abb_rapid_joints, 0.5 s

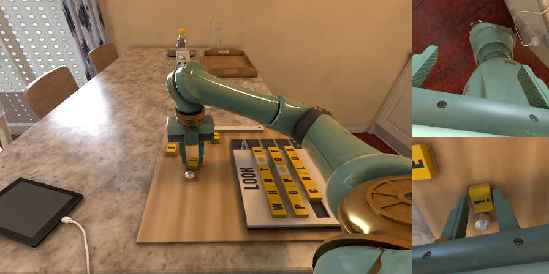R joints 70 58 -49 109 134 -139 -42, 470 -324 37, 0 1 -100, -65 -76 -1, 34. L joints 148 46 -86 113 -96 140 -156, 320 189 315, 0 0 -100, 0 -100 0, 110. Torso joints 274. Base. Head -45 36. Camera 155 -62 404, 57 -57 -59, -71 -71 0
T_ROB_R: MoveAbsJ [70.0,58.2,-48.6,109.4,133.6,-139.3,-41.8], vmax, fine, tool0;
T_ROB_R: g_MoveTo 33.9;
T_ROB_L: MoveAbsJ [147.8,45.5,-86.0,113.4,-95.8,139.7,-156.3], vmax, fine, tool0;
T_ROB_L: g_MoveTo 110.0;
Set_torso [273.9];
Set_base [0.0,0.0,0.0];
Set_head [-45.0,36.0];

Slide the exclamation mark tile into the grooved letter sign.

T_ROB_R: MoveAbsJ [69.5,58.1,-48.5,109.3,132.8,-138.8,-41.9], vmax, fine, tool0;
T_ROB_R: g_MoveTo 0.0;
Set_base [0.2,-0.1,0.0];
